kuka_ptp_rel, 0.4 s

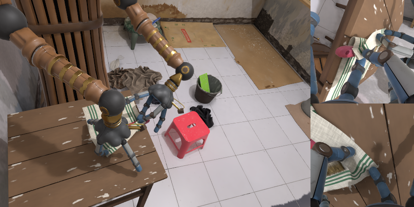R joints -21 14 -17 69 4 -82 102, 536 68 736, 0 0 -100, 44 -90 0, 51, tips 0 -35 179, 146 0 158, 0 35 178, -146 0 157. L joints -3 -10 28 80 59 -85 130, 452 218 758, 27 -77 -58, 91 0 42, 0, tips 0 14 181, 115 0 177, -1 -4 181, -116 0 177. Torso joints 563. Camera 934 -37 1540, -53 34 -77, 38 91 15

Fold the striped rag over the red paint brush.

R: PTP_REL {A1 -1.22, A2 0.43, A3 -0.40, A4 -0.61, A5 0.22, A6 0.22, A7 1.53}
R: GRIP(38.5)
R: SET_thumb({thumb_x 0.0, thumb_y 4.2, thumb_z 0.4})
R: SET_middle({middle_x 0.0, middle_y -2.7, middle_z 0.7})
L: GRIP(0.3)
